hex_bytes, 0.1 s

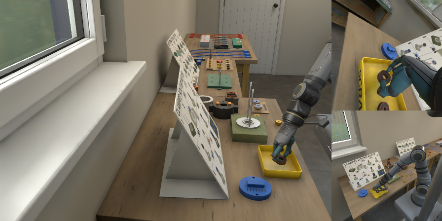R 356 540 831, 0 100 0, -81 0 -59, 18, tips 13 19 91, 14 60 93, 6 38 52. Base. Camera 575, 0 40 91, 100 1 0

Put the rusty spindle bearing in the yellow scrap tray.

806807844800800800F87800800800800800800800800800800800800
